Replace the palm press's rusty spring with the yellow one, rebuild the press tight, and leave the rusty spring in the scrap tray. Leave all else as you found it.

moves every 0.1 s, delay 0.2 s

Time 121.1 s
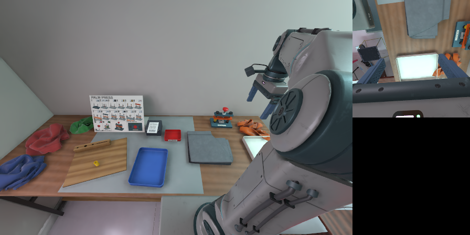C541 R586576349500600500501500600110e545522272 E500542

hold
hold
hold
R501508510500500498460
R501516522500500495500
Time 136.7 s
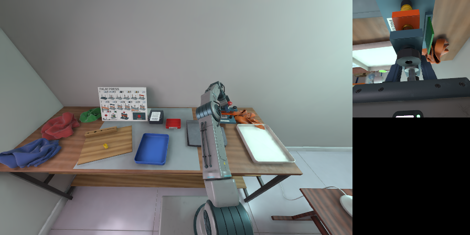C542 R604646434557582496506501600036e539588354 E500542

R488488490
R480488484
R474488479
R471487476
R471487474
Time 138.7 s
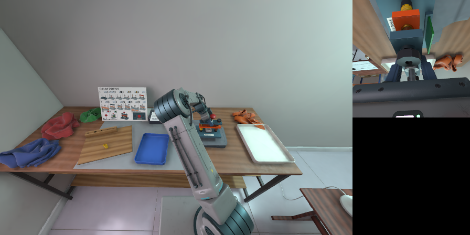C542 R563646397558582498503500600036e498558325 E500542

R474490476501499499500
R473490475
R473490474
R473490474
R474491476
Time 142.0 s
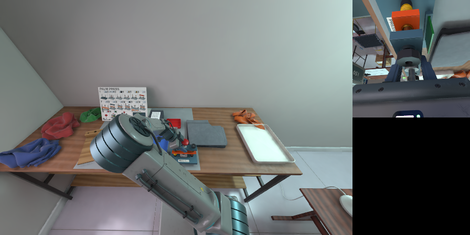C542 R517658354558582500501500600036e475552287 E500542

R498495499
R498496499
R498496499
R499496499
R499496499
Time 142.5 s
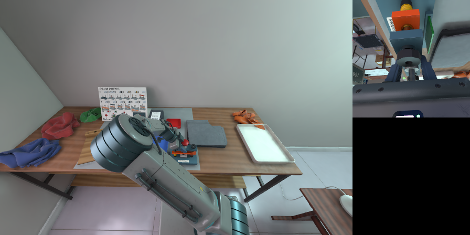C542 R517660354558582500501500600036e474552288 E500542

R499497499
R498497499
R498496499
R498496499
R499496499
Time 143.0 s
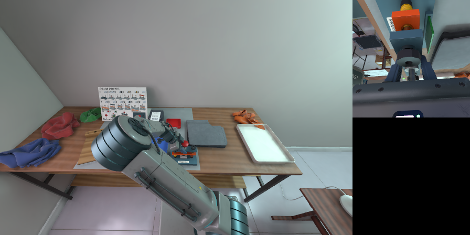C542 R517662354558581500501500600036e473554289 E500542

hold
hold
R502504499500500502534
hold
hold
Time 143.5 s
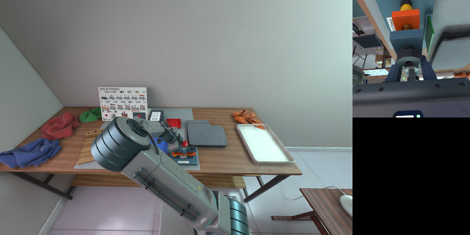C541 R516662354559581500501500600036e473555290 E500542

hold
hold
hold
hold
hold
hold
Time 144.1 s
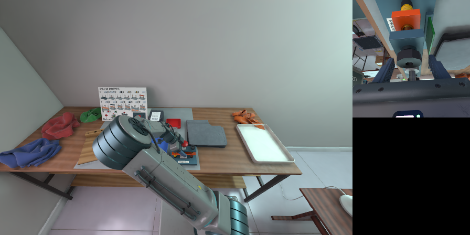C541 R517664354557582500501500600070e473555291 E500542

R499500500
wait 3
R495492501
R488483501
R482475501
R481471500
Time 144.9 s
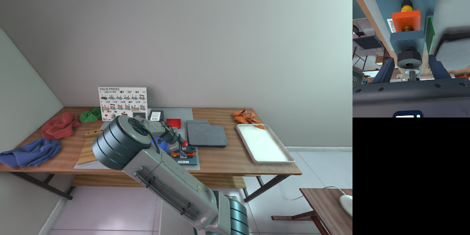C541 R516663354557582499501500600070e473555290 E500542

R484469501500500501500
R490470502500500504500
R497474503500500510500
R502478504500500515500
R507480504500500518500
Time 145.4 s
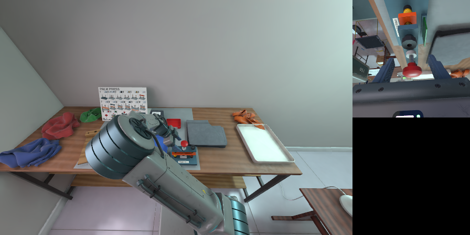C541 R508649355555583500501500600070e478547284 E500542

R509480505501500519500
R510480505501500519500
R510479506500500518500
R510479506500500518500
R509479506500500518500
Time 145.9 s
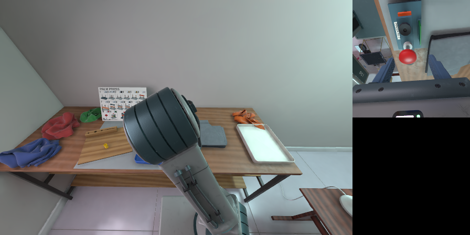C541 R510638357528596501500499600070e500532283 E500542

R507483504500500514500
R505489503500500510500
R502495501
hold
hold
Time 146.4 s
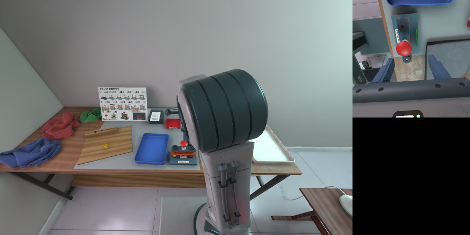C541 R514629359502600500500500600070e517526283 E500542

hold
hold
hold
B499500498
B496500493
B490500484
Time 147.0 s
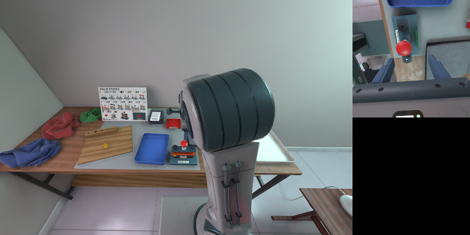C541 R515629359501600500500500600070e518526283 E500542

B485500473
B480501464
B475501456
R501500500 B470501449
B466502443
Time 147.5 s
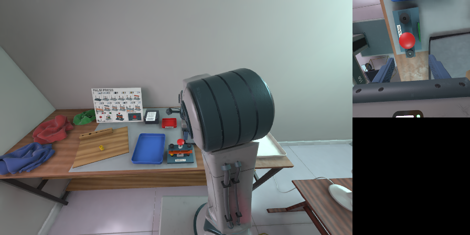C541 R515629359501600500500500600070e518526283 E500542

B463502435
B459503429
B456503425
B453504420
R501499500 B452504417
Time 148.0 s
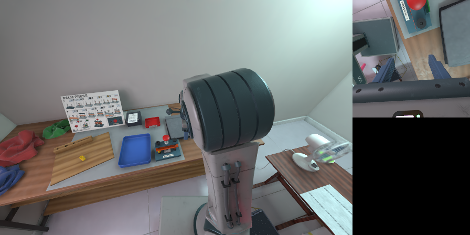C541 R515629359501600500500500600070e518526283 E500542

B450504414
B449504414
B448504413
B449505412
B449505413
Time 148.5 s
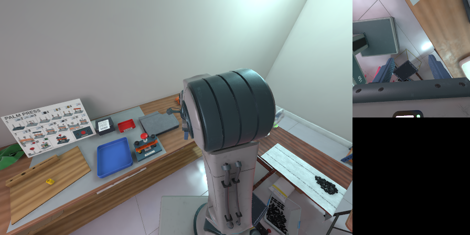C541 R515629359501600500500500600070e518526283 E500542

B450504416
B452504421
B455504423
B457504426
B460503434
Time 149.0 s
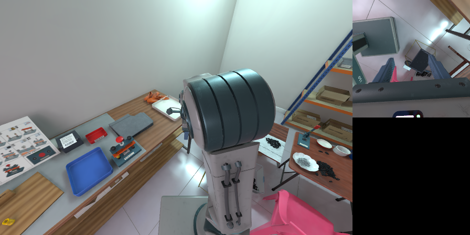C541 R515628360501600500500500600070e518526283 E500542

B464503441
R499500500 B468502447
B473502454
B477502462
R499500500 B482501469
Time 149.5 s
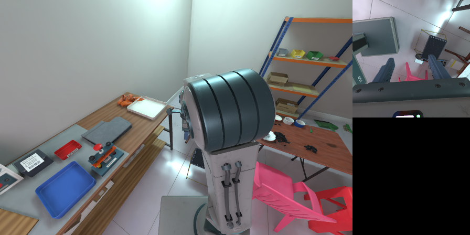C541 R515629360501600500500500600070e518526283 E500542

B487501478
B493501487
R499501501
B500501500
B500501506
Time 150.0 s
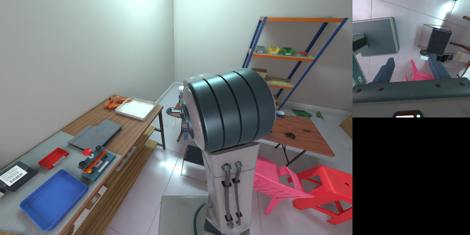C541 R515628360501600500500500600070e518526283 E500542

B500501513
R500499499 B500501520
B500501527
B500501532
B500501537
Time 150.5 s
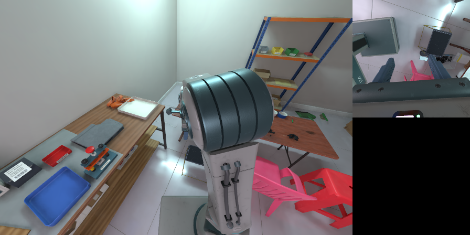C541 R515629360501600500500500600070e518526283 E500542

R499500500 B500501542
B500501547
B500501552
B499501557
B499501561
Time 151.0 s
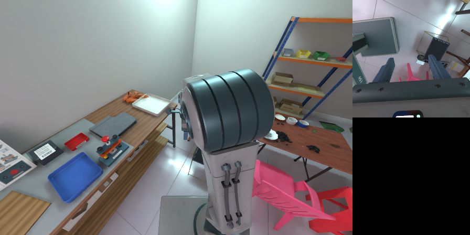C541 R514629359501600500500500600070e518526283 E500542

R500500499 B499501566
B500501570
B500501574
B499501577
B499501580
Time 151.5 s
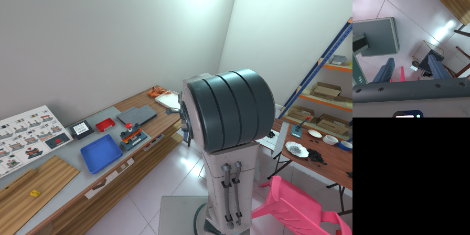C541 R514629359501600500500500600070e518526283 E500542

B499501583
R499500500 B499501586
B499501587
B499501590
B499502592
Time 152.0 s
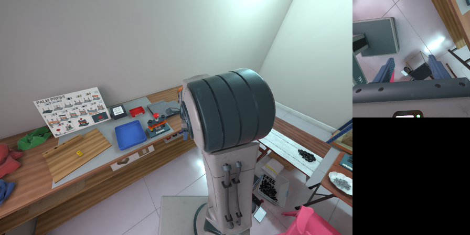C541 R514629359501600500500500600070e518526283 E500542

B499502592
B499502593
B498502593
B498502593
B498502593
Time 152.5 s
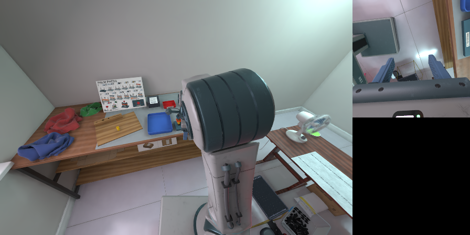C541 R514629359501600500500500600070e518526283 E500542

B499502593
B499502592
B499502590
B498502588
B498502586
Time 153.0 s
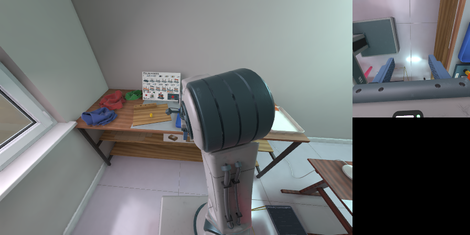C541 R514629359501600500500500600070e518526283 E500542

B499503584
B499503581
B499503577
B499503573
B499503571
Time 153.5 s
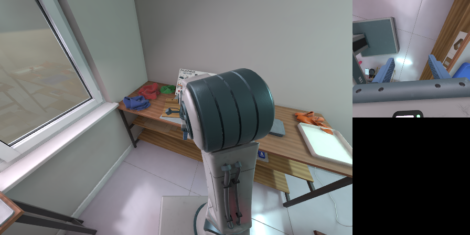C541 R514629359501600500500500600070e518526283 E500542

B500503566
R501500500 B500503562
B500503557
B499503552
B500503548
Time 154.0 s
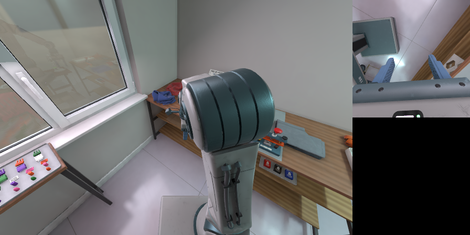C541 R514629359501600500500500600070e518526283 E500542

B500503543
B500503537
R501500500 B500503530
B500503526
B500503520
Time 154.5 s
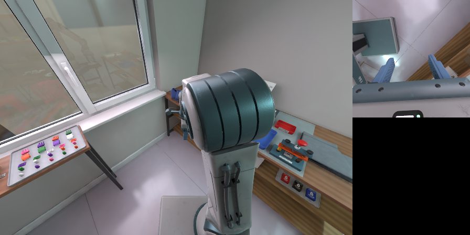C541 R514629359501600500500500600070e518526283 E500542

B500503514
R501500500 B500503509
R501500501
B504503494
B513503484
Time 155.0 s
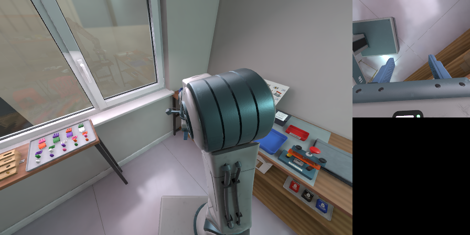C541 R514629359501600500500500600070e518526283 E500542

B523502469
R501501502 B533501449
R502500501 B542499432
B550497421
B557496414
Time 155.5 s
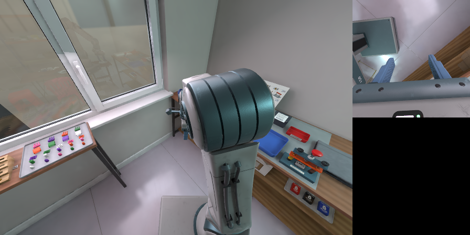C541 R515629360501600501500499600070e518526283 E500542

R501500501 B564494410
B569493407
B573492405
B576492406
B577491407
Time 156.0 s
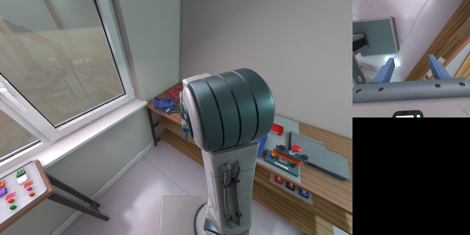C541 R515629360501600500500500600070e519526283 E500542

R501500500 B576491409
B573491413
B570492421
B565492428
B560493437
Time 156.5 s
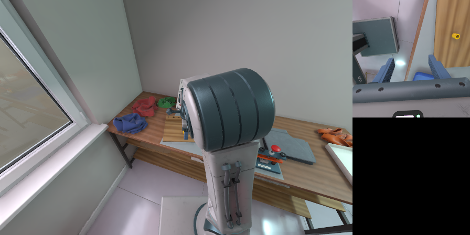C541 R515629359501600500500500600070e518526283 E500542

R500500499 B553494446
B545495457
B535496466
B526497476
R499499499 B517497488
